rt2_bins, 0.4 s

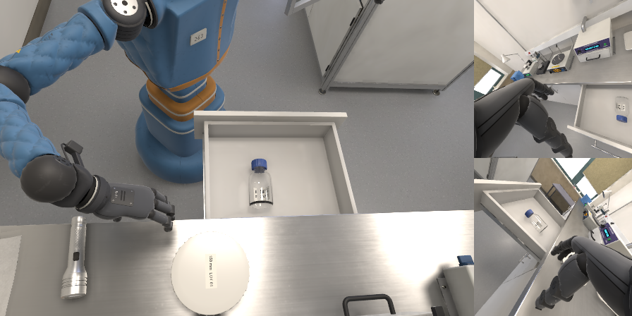R 486 -549 971, 10 -9 -99, 67 74 0, 88, tips 17 -5 124, 28 99 125, 6 99 125, -17 99 121. L 537 -24 1305, 0 0 -100, -100 0 0, 96, tips 17 13 122, 29 -106 123, 6 -107 125, -18 -107 121. Camera 699 -592 1604, -22 41 -89, 75 65 11

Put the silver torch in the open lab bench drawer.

0 95 60 142 139 137 130 20 128 128 128 128 128 128 128 128 128 128 128 128 128 128 128 128 128 128 0 128 128 128 128 128 128 128 128 128 128 128 128
